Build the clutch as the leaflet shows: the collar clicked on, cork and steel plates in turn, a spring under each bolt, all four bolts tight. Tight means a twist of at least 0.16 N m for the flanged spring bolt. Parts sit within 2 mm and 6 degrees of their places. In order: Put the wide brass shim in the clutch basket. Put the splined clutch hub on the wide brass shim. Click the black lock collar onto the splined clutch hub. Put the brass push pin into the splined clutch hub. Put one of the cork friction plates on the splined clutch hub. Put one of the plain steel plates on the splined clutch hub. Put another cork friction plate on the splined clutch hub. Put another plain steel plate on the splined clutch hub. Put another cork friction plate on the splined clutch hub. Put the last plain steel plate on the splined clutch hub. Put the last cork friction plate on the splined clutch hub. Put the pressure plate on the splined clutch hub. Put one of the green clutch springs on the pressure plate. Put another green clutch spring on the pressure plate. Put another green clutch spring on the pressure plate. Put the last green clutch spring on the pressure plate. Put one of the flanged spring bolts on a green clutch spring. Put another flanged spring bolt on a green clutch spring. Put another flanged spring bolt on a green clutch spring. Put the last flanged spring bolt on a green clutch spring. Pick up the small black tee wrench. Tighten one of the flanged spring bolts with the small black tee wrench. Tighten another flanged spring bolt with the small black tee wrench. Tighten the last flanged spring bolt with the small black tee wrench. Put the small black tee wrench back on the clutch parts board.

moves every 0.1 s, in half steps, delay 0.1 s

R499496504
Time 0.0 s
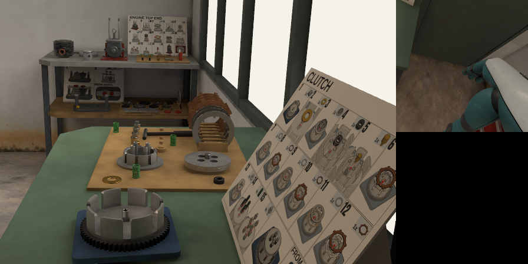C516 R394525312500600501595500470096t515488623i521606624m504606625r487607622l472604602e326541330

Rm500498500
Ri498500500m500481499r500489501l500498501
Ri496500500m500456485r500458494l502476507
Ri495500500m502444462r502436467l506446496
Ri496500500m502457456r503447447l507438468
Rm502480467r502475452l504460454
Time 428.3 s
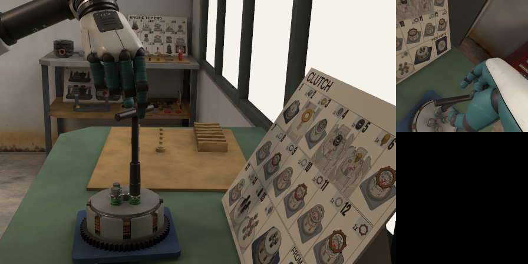C516 R474536417511599508559500419028t515517624i515577625m506544574r490540566l478539559e381522436

R503484505483374509500
R501488506481376508500
R498492506480374502500
R496494505481376498500
R495496503482378493500
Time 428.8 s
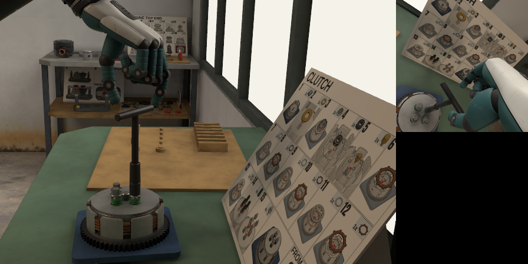C516 R475534417501600496599500517028t515517624i515577625m506544574r490540566l478539559e380519417

R495496503486382492500
R493496502489382488500
R493496502491384485500
R493510499494390485500
R494526498498396486500
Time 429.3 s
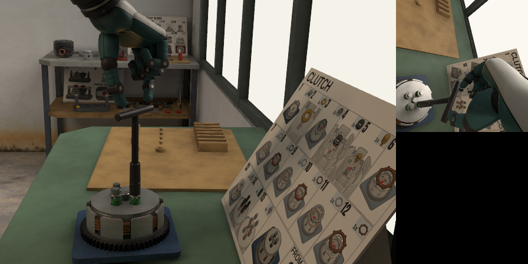C516 R475534418519598492535501594028t515517624i515577625m506544574r490540566l478539559e387510408

R494532498500410487500
R497518500502446491500
hold
R496496502
hold
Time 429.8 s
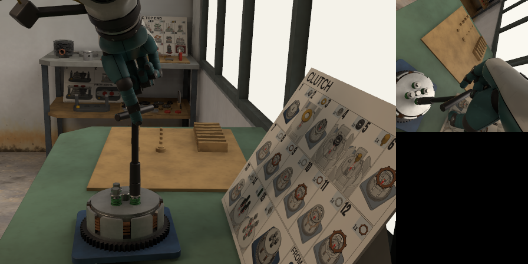C516 R475539417527596505485500599028t515517624i515577625m506544574r490540566l478539559e392504409

hold
hold
R499496502499524504500
R499496504498550509500
R499498504500562510500
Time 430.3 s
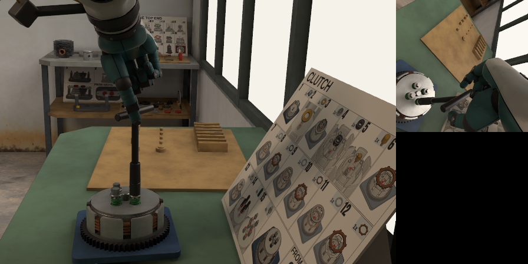C516 R475539417525597501496500600028t515517624i515577625m506544574r490540566l478539559e390507408

R499496504501566508500
R500496503504582511500
R502496504507600513500
R502496504510612513500t501499501
R502496504513618513500t500499501i499499501
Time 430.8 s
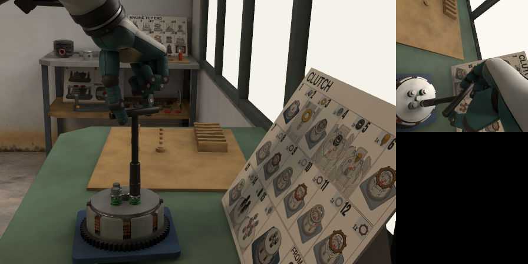C516 R475539417511599491564500577028t515517624i515577625m506544574r490540566l478539559e381517411

R502496501517620508500
R500496500518622504500
R498498499517624501500
R497498500517626498500t501501500
R494498501516626492500i501500499
